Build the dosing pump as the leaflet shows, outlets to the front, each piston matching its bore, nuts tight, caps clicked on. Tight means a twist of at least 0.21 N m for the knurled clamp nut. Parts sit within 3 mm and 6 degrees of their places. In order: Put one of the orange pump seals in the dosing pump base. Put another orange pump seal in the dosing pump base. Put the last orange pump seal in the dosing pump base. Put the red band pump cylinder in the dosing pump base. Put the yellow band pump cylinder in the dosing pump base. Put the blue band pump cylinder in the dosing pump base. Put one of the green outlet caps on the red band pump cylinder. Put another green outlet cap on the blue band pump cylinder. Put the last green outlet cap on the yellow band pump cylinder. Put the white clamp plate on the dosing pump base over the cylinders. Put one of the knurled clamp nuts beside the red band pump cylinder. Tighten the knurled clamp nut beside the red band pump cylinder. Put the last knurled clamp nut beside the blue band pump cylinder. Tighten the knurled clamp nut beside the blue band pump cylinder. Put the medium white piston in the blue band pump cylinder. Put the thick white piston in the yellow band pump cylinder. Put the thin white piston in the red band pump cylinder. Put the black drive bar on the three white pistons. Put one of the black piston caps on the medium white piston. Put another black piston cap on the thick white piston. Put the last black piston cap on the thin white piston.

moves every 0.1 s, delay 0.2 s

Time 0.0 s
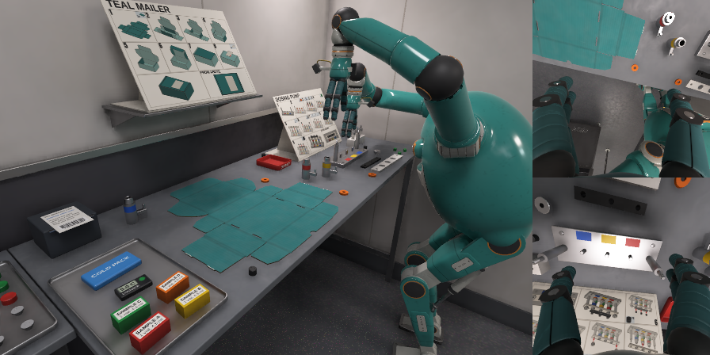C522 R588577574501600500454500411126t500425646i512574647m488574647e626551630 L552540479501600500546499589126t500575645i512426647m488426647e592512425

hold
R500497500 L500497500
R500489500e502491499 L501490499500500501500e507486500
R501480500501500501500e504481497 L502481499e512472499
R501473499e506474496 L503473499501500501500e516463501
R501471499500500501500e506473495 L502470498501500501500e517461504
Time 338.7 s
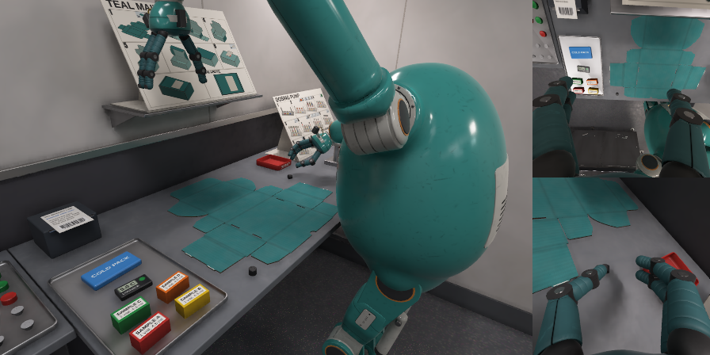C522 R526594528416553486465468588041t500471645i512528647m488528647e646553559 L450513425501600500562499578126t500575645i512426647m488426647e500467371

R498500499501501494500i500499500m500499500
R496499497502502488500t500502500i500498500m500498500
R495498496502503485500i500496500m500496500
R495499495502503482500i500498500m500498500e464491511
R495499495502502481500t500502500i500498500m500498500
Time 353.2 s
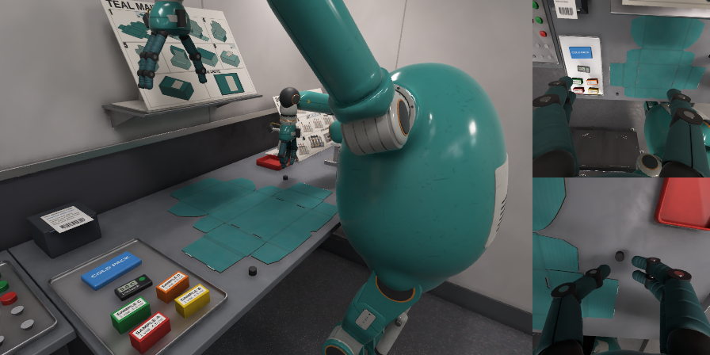C522 R516595520499600501547500588030t500476645i512522646m488523647e582549556 L450513425501600500562499578126t500575645i512426647m488426647e500467371

hold
hold
R499510499499500500500
R499520497
R500524497
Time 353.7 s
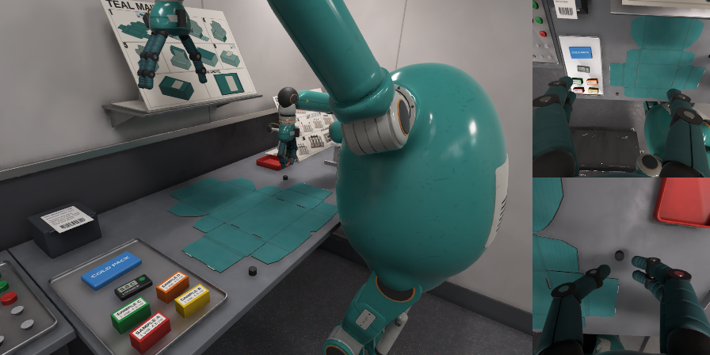C522 R516595520500600501548500588030t500476645i512522646m488523647e581548556 L450513425501600500562499578126t500575645i512426647m488426647e500467371

R499521498
R500518499
R500513500t500504500i500496500m500495500
R500507501t500505500m500494500
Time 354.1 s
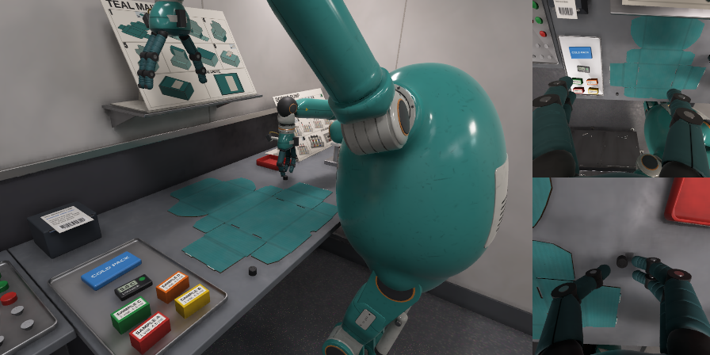C522 R516604519500600500548500588030t500476645i512522646m488523647e582553555 L450513425501600500562499578126t500575645i512426647m488426647e500467371

R500503500t500505500i500496500
Rt500505500i500496500m500494500
R500501500t500505500i500496500m500494500
Rt500505500i500496500m500494499
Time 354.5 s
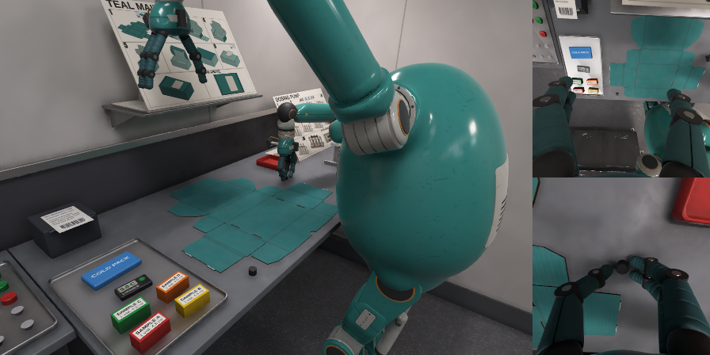C522 R516608519500600500548500588022t500480645i512519646m488519647e582555554 L450513425501600500562499578126t500575645i512426647m488426647e500467371

Rt500505500i500496500m500494499
Rt500505500i500496500m500494500
Rt500499500i500501500m500498500
Rt500507497i500495498m500496498
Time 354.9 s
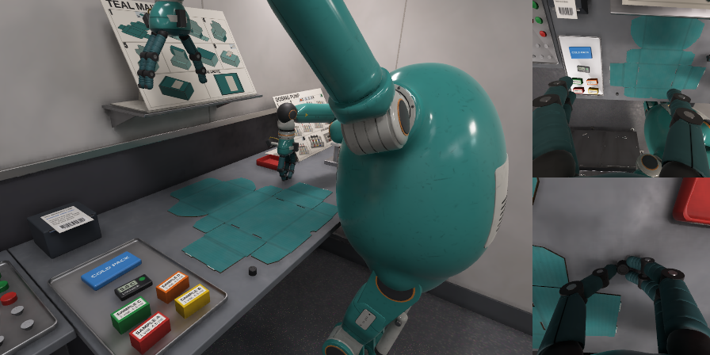C522 R516608519500600500548500588011t500486646i512515646m488513647e582555554 L450513425501600500562499578126t500575645i512426647m488426647e500467371

Rt500514493i500490496m500491495
R500498500
R501489500i500489496
R501478501i500488495
